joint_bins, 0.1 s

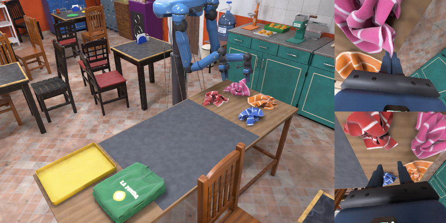R joints -22 6 123 -5 -115 17, 454 -84 1014, 24 1 -97, -3 100 0, 40. L joints -2 10 96 -2 -97 9, 528 203 898, 15 2 -99, -12 99 0, 6. Torso joints 756. Base. Camera 1391 -1817 1981, -57 61 -56, 75 67 -3

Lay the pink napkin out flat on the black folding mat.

128 128 128 128 128 128 110 125 126 139 126 124 131 20 128 128 128 128
